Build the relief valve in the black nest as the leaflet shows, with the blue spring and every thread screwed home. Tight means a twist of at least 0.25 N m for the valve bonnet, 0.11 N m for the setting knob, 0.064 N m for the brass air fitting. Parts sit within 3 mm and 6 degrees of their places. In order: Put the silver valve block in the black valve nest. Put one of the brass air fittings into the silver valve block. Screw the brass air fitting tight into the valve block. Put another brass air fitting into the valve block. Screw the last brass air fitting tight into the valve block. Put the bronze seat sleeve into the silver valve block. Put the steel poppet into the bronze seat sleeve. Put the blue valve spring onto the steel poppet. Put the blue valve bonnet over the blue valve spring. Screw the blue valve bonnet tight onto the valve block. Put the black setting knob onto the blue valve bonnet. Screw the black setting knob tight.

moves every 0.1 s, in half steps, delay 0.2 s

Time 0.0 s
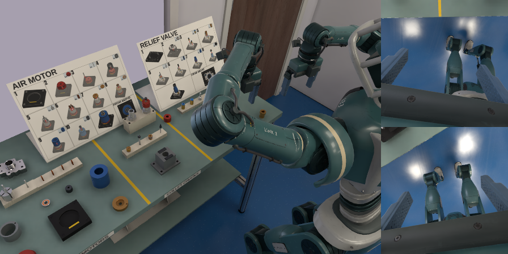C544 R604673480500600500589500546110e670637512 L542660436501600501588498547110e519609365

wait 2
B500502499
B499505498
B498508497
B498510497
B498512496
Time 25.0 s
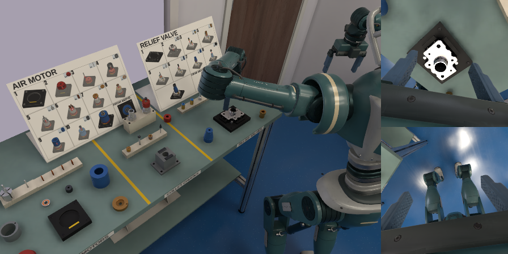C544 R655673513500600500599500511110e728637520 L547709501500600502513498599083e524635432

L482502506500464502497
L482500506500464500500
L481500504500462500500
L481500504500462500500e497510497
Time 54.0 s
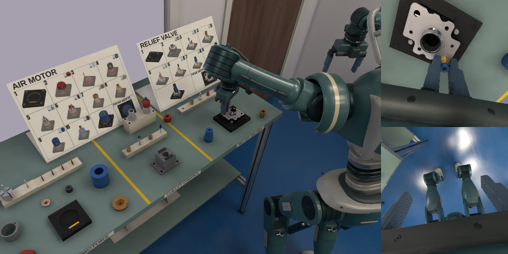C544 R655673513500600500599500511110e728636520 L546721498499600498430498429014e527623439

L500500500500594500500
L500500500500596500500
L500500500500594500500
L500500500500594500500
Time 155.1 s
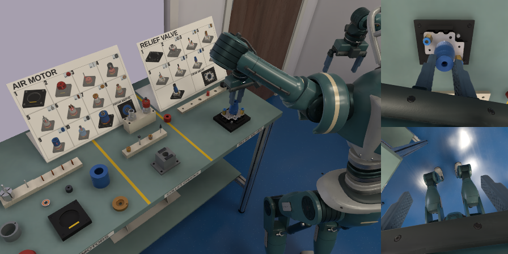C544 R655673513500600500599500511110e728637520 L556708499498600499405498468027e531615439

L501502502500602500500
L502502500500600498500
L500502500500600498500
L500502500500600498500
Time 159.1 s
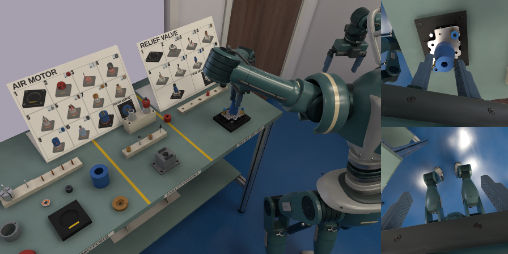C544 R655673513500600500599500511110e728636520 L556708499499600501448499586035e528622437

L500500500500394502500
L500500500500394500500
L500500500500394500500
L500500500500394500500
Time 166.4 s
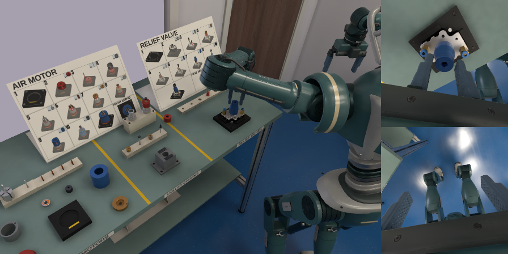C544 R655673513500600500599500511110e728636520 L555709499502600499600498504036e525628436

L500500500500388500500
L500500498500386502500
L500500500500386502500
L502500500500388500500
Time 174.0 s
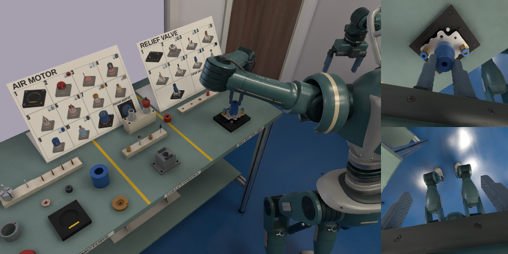C544 R655673513500600500599500511110e728637520 L555709499501600499598498480026e525629435

hold
L500502500500496500500
L500500500500476500500
L500500500500452500500
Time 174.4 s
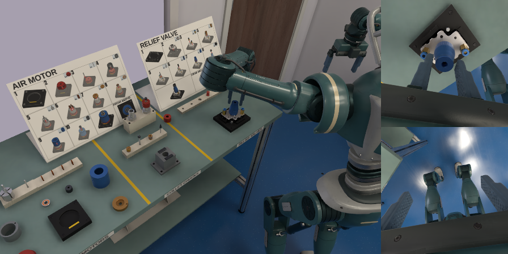C544 R655673513500600500599500511110e728637520 L555709499501600499598498481036e525629435

L500500500500422500500
L500500500500400500500
L500500500500390500500
L500500500500388502500
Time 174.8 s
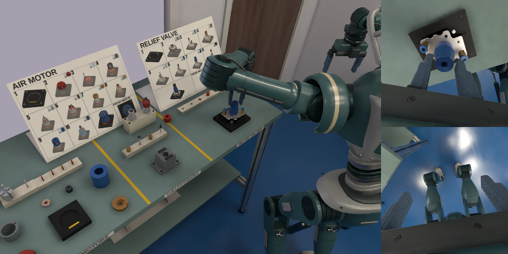C544 R655673513500600500599500511110e728637520 L556709499502600500595498533036e526628436

L500500500500386502500
L500500500502386500500
L500500500502388500500e500498498
L500500498500388500500
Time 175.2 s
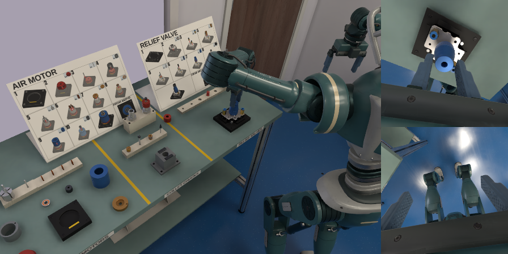C544 R655673513500600500599500511110e728637520 L556709499500600501539499592036e526626436

L500500500500388500500
L500500500500386500500
L500500500500386500500
L500500500500388502500
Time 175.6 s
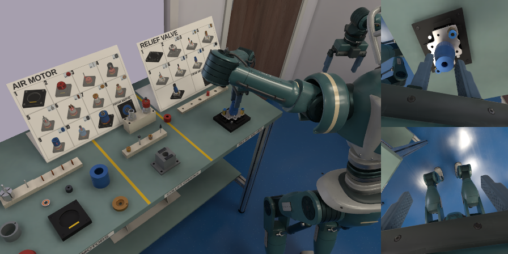C544 R655673513500600500599500511110e728636520 L556709499499600501458499591036e527624437

L500500500500388502500
L500500500500388500500
L500500500500388500500
L500500500500386500500
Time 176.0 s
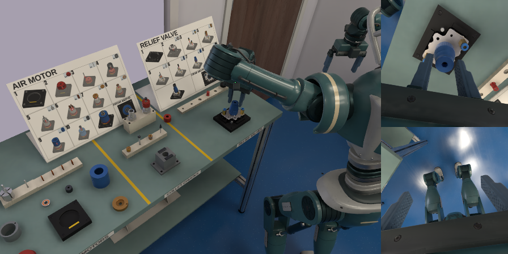C544 R655673513500600500599500511110e728636520 L556709499498600500405499530036e528621438

L500500500500386502500
L500500500500388502500
L500500500500388500500
L502500500500388500500
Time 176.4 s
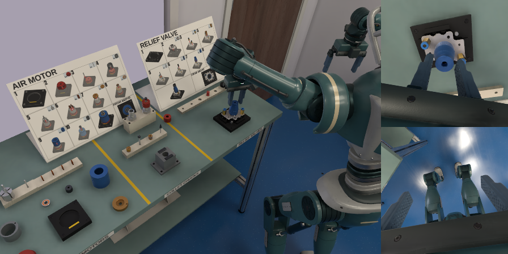C544 R655673513500600500599500511110e728636520 L556709499498600498414498449036e530616440

L500500500500386502500
L500500500500386502500
L500500500500388500500
L500500500500388500500
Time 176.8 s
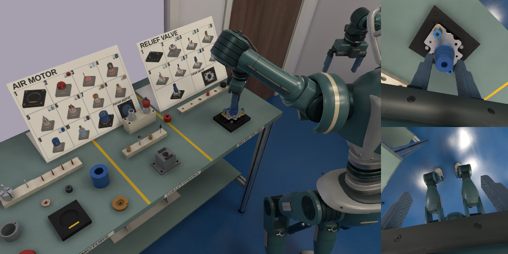C544 R655673513500600500599500511110e728636520 L556709500500600498480497402036e533611442

L500498502500388502500
L500500500500390502500
L500500500500410500500
L500500498500434500500
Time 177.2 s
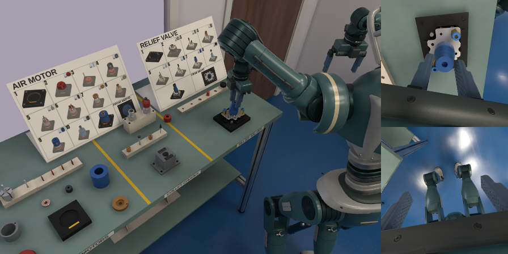C544 R655673513500600500599500511110e728636520 L556709500501600498558498419036e538605446

L500500500500466500500
L500500500500488500500
hold
L500500500
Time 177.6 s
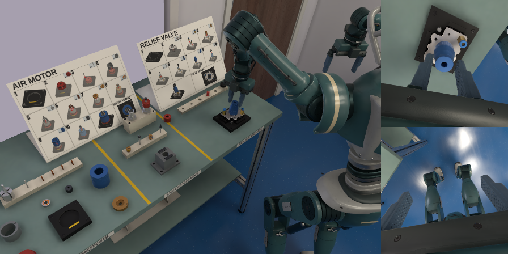C544 R655673513500600500599500511110e728636520 L556709499501600498580498441036e540602447

L500500500500502500492
hold
L500500500500500500492
L500500500500500500492
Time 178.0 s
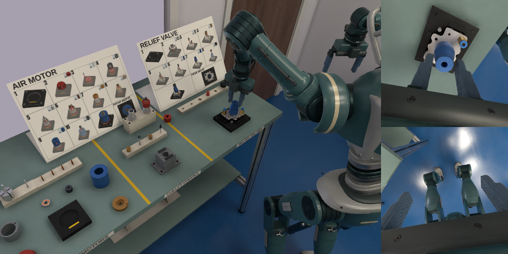C544 R655673513500600500599500511110e728636520 L556709499501600498580498440031e540602447

hold
hold
L500500500500502500500
L500500500500514500500
L500500500500530500500
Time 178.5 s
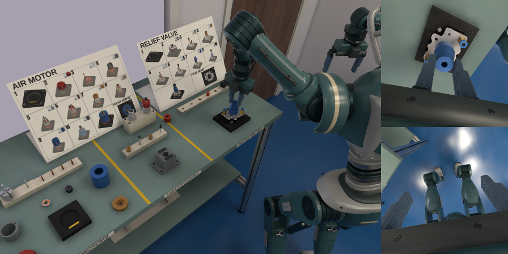C544 R655673513500600500599500511110e728636520 L555709499501600498580498440028e540602447

L500500500500550500500
L500500500500564500500
L500500500500570498500
L500500500500570498500
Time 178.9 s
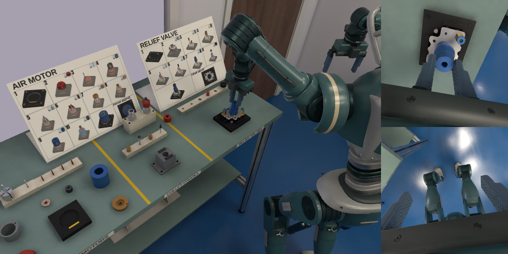C544 R655673513500600500599500511110e728636520 L556709499501600498555498417028e538605446

L500502500500570500500
L500502500500570500500
L500502500500570500500
L500500500500568500500
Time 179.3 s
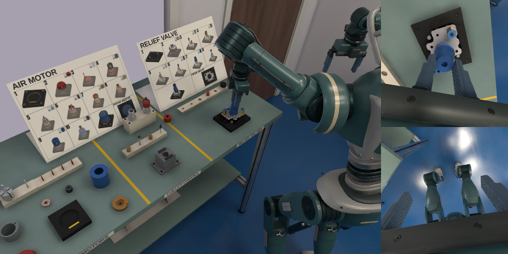C544 R655673513500600500599500511110e728636520 L556709500500600498507498400028e535609443

L500500500500556498500
L500500500500540498500
L500500500500522500500
hold
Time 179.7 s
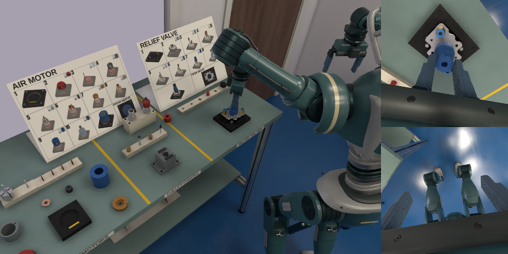C544 R655673513500600500599500511110e728636520 L556709500500600498466498406028e532612441

hold
L500500500500534500500
L500500500500568500500
L500500500500580500500
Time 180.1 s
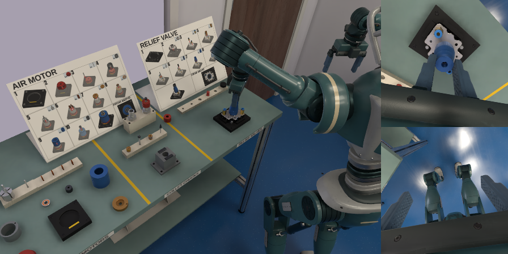C544 R655673513500600500599500511110e728636520 L556709500499600498454498411028e532613441

L500500500500576500500
L500500500500550500500
hold
hold
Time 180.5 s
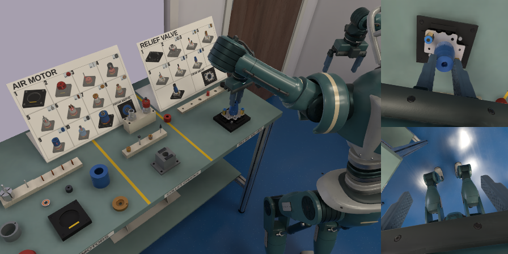C544 R655673513500600500599500511110e728636520 L556709499499600499417498444026e530616439

L500500500500500500492
L500500500500506500500
L500500500498534500500
L500500500498566500500
L500500500500580500500
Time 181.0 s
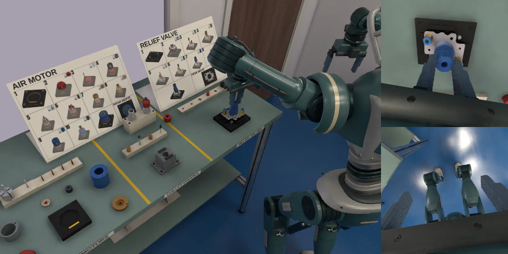C544 R655673513500600500599500511110e728636520 L556709499498600499414498449026e530617439

L500500500500578500500
L500500500500550500500
L500500500500520498500
hold
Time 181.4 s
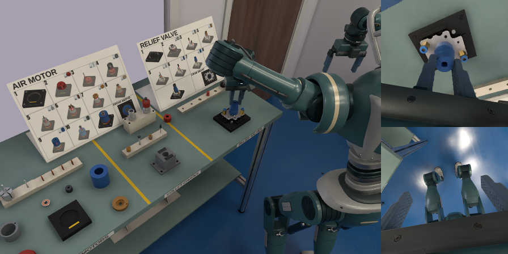C544 R655673513500600500599500511110e728636520 L556709499498600499400498499026e529619439

hold
L500500500500502500515
L500500500500502500510
hold
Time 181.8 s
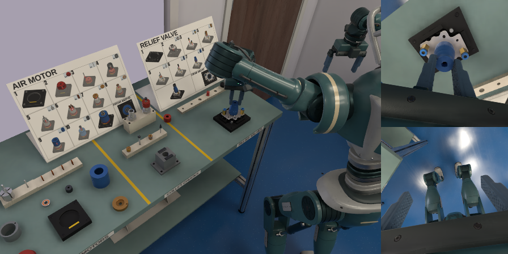C544 R655673513500600500599500511110e728636520 L556709499498600499400498502026e529620438

hold
hold
hold
L500502500500500500465
hold
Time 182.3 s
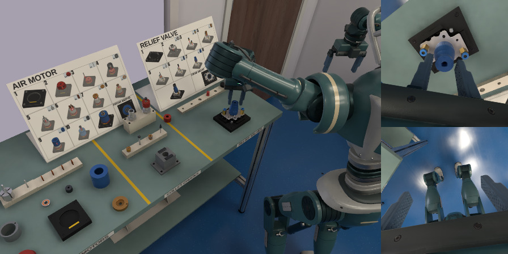C544 R655673513500600500599500511110e728636520 L556709499498600499400498503036e529620438

L500500500
hold
L500500500500510500500
L500500500500524500500
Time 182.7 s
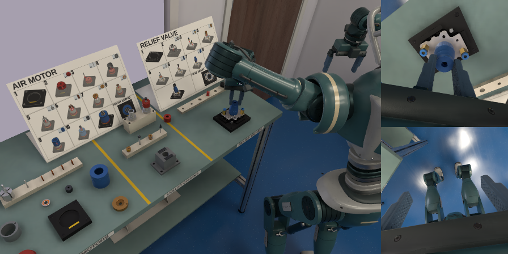C544 R655673513500600500599500511110e728636520 L556709499498600499400498503026e529620438

L500500500500536500500
L500500500500540500500
L500500500500532500500
L500500500500518500500
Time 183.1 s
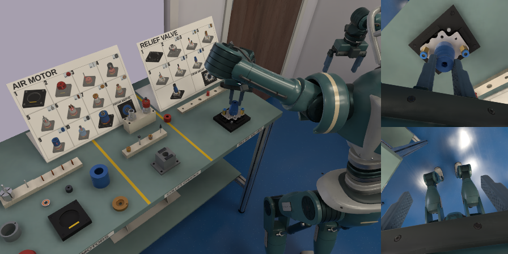C544 R655673513500600500599500511110e728636520 L556709499498600500403498523026e528621438

hold
hold
L500500500500504500515
L500500500500504500512
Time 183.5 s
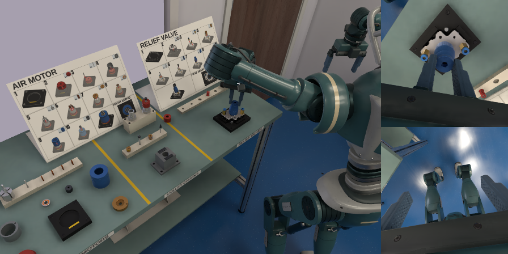C544 R655673513500600500599500511110e728636520 L556709499498600500404498529026e528621438

hold
hold
hold
hold
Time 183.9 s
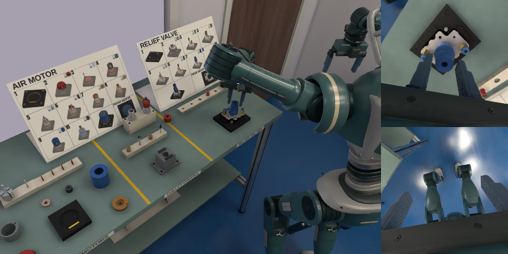C544 R655673513500600500599500511110e728636520 L556709499498600500405498531038e528621438

L502486500
L501474504500498500500
L498474518500486500505
L496482534500474500503
L496490542500466500500
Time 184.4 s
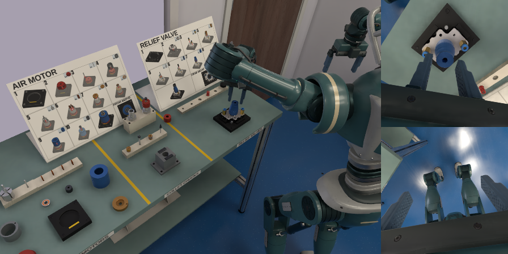C544 R655673513500600500599500511110e728636520 L556706500498600500404498529038e528620437

L495496546500464500500
L496500544500462500500
L496502544500462500500
L496502544500464500500
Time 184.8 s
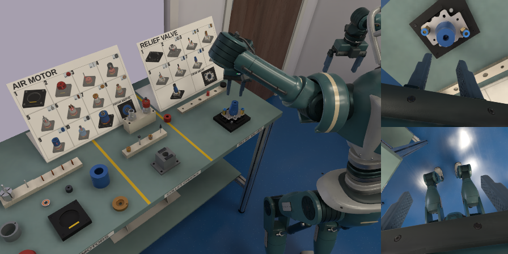C544 R655673513500600500599500511110e728636520 L555704510498600499400498501041e532615447

L496500544502464500500
L494500544502462500505
L494502544500462500503
L494502542500464500500
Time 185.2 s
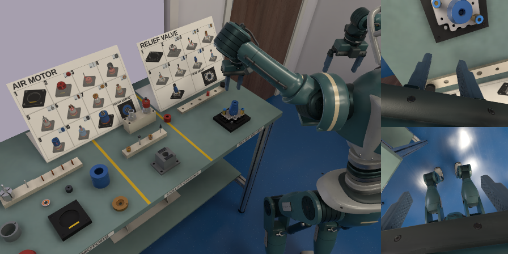C544 R655673513500600500599500511110e728636520 L554704520498600499404498473045e536613456

L496502542500464500500
L494500542502464500500
L494502544502464500500
L494502544500462500500
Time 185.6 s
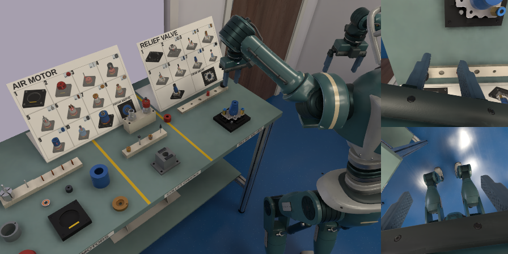C544 R655673513500600500599500511110e728636520 L553705529499600498415498448044e540612465

L494502544500462500503
L496502544500464502500
L496502542500464502500
L496502542502462500500e511520529
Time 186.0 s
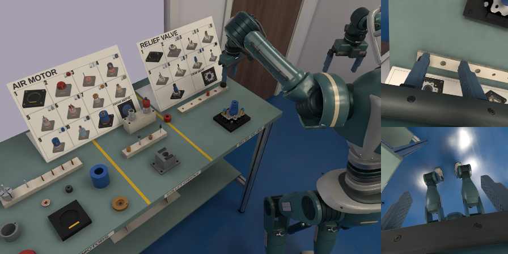C544 R655673513500600500599500511110e728636520 L552705537499600498430498429047e544613471

L494500544502464500500e504528526
L494502542500464500500
L496502540500464500504
L498502533500472500500
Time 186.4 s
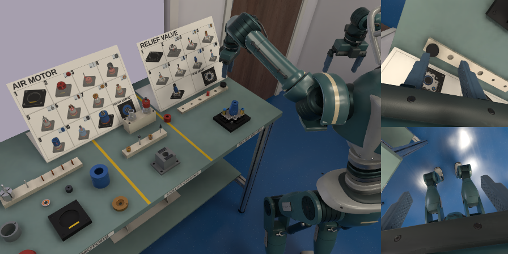C544 R655673513500600500599500511110e728636520 L550705548499600497455497411047e548618480

L497500522502482500500
L498500510502492500497
hold
L500500502500500500500
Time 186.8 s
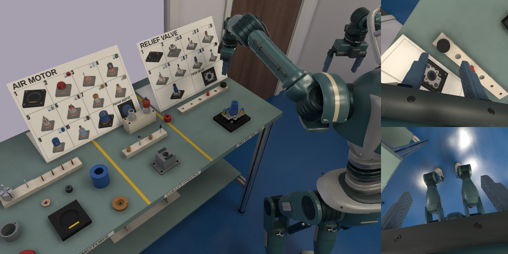C544 R655673513500600500599500511110e728636520 L550706553500600498469498405048e551620484

hold
L500500500
hold
hold
hold
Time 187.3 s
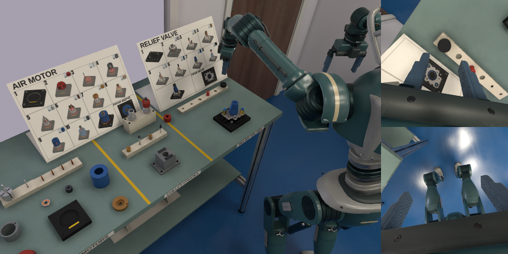C544 R655673513500600500599500511110e728636520 L550706553500600498469498405048e551620484

R500504500 L500504500
R500518500e500518500 L500518500e498520500
R500536500e500536500 L500536500e498538500
R500548500e500546500 L500548500e500546500
R500550500e500546500 L500550500e501546502
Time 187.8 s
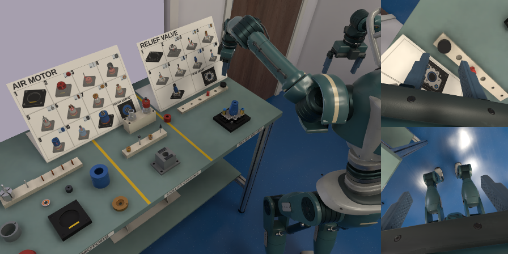C544 R655677513500600500599500511110e728640520 L550710553500600498469498405048e551624484

R500548500e500548500 L500548500e500546502
R500538500e500540500 L500538500e500540500
R500522500e498528500 L500522500e500530498
hold
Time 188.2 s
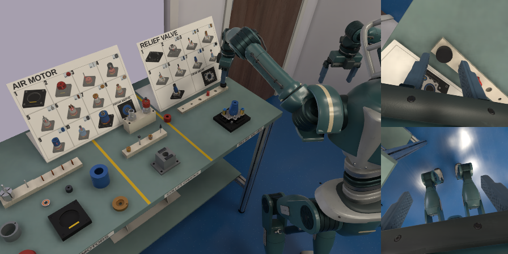C544 R655687513500600500599500511110e728650520 L550720553500600498469498405048e551634484

hold
hold
hold
hold
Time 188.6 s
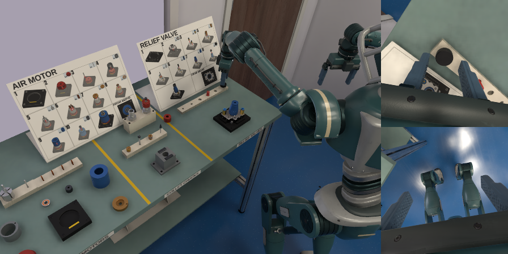C544 R655688513500600500599500511110e728651520 L550720553500600498469498405048e551635484

L500506500500500500503
L500514500500500500496
L500522500
L500526500
L500522500
